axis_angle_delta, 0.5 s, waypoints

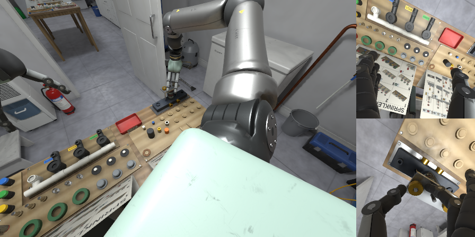R 464 -614 139, 0 0 -100, -31 95 0, 33, tips 0 -26 145, 23 89 139, 0 24 146, -23 89 139. L 556 -68 363, 0 0 -100, 0 -100 0, 126, tips 0 76 145, 23 -74 147, 0 -74 147, -23 -74 147. Camera 95 -67 621, 33 -52 -79, -84 -54 0

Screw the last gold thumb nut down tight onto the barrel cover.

right position: -0.1 -0.1 0.9; rotation: 0.01 0.01 1.00 7.9; gripper: 3.5; thumb: 0.0 -0.1 0.0; index: 0.0 1.3 -1.0; middle: 0.0 0.2 0.0; ring: 0.0 1.2 -0.9
left position: 0.1 0.0 -0.1
